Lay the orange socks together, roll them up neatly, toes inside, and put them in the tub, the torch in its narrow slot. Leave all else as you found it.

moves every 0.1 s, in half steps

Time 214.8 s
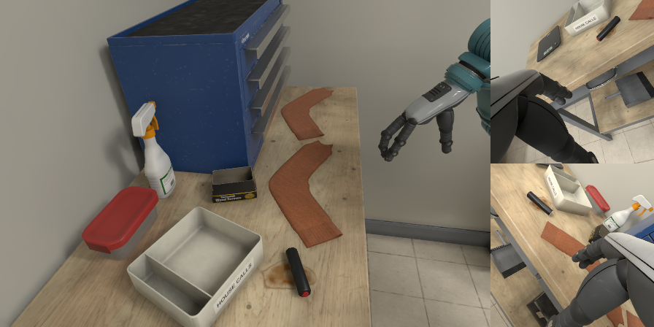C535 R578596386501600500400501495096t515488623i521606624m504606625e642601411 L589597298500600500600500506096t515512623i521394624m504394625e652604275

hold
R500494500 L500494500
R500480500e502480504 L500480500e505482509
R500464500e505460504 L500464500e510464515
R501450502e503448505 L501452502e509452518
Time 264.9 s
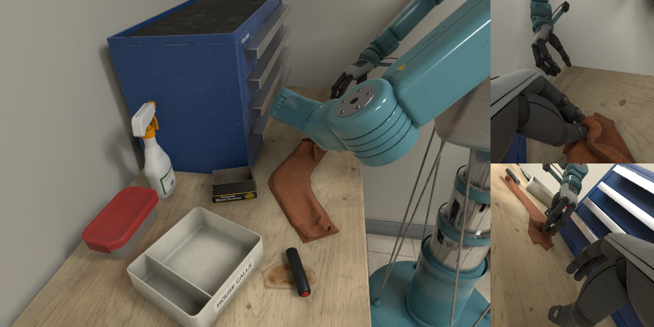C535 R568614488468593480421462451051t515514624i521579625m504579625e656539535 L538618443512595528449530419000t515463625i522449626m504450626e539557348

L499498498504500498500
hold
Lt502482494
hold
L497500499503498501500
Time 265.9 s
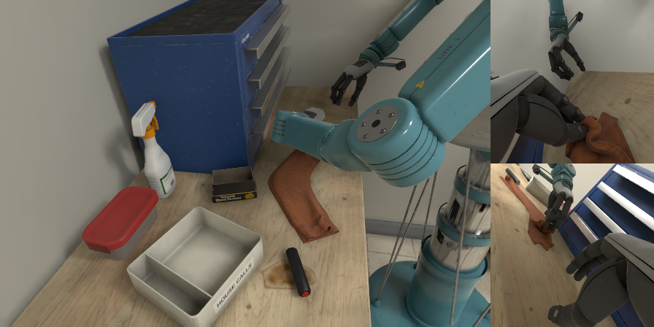C535 R568614488468593480421462451051t515514624i521579625m504579625e656539535 L536617441512587548455547424000t515463625i522449626m504449626e545561342

L489504483528492497500
L488510482528494494500
L489514479526496493500
L490518481523496492500
L490518485519498492500t502482494
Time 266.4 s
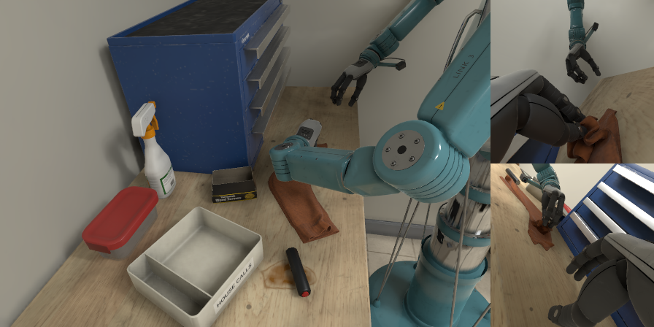C535 R568614488468593480421462451051t515514624i521579625m504579625e656539535 L533619436514573567462566435000t515462625i522449626m504449626e554569340

L492516489514498492500
L495512491509498495500i498511495m500506497
hold
hold
Lm501506497
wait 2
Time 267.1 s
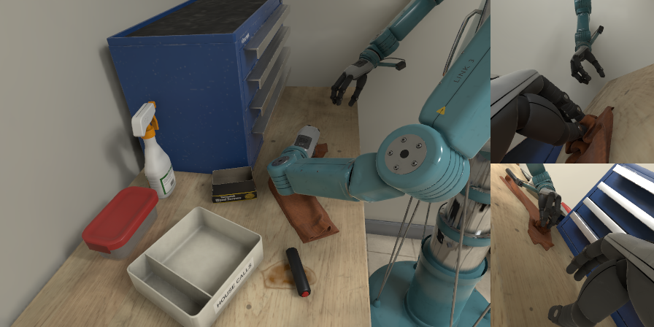C535 R568614488468593480421462451051t515514624i521579625m504579625e656539535 L533621435515569571465571439000t515461625i523448626m503449626e556571343

L498502496e494496501
L495502491e493494499
L493502490502502499500e494496501
L495504491
L497502495
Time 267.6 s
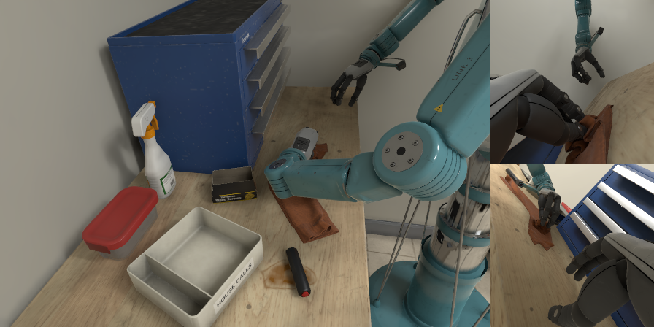C535 R568614488468593480421462451051t515514624i521579625m504579625e656539535 L532621433516568571464571440000t515461625i523448626m503449626e555571343

hold
hold
hold
L502496499t501485495i497510497m501504498
L502490499498498501500t501496498i498500499m501496499
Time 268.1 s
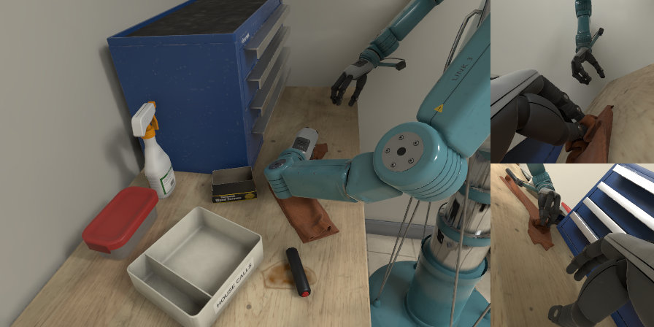C535 R568614488468593480421462451051t515514624i521579625m504579625e656539535 L532621433516569571464571439000t515461625i523448626m504449626e555570343

L501484497t500508499i499489500m500487500
L502482495498500501500t500512499i499485499m500487499
L501482493496500502500t501514500i499484499m500487500
L499482489495500503500t500508500i499492500m500493500
L498482488495500503500t500503500i500498500m500497500
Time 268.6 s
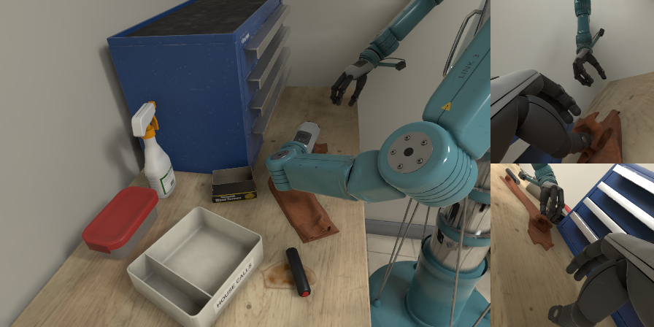C535 R568614488468593480421462451051t515514624i521579625m504579625e656539535 L532616431514571569463568437027t515474624i521431625m504432625e554568337

L499482485495500503500
L498482488491500505500
L498480492486500508500
L499480503481502510500
L503482514474504511500
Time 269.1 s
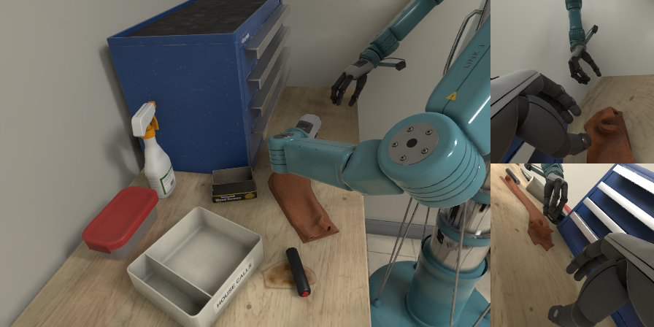C535 R568614488468593480421462451051t515514624i521579625m504579625e656539535 L531612429509580559459557429027t515474624i521432625m504433625e552562331

L502484524473504512500
L502488529473504512500
L504492529473502512500
L507494530473502512500e459468529
L508500528473504510500
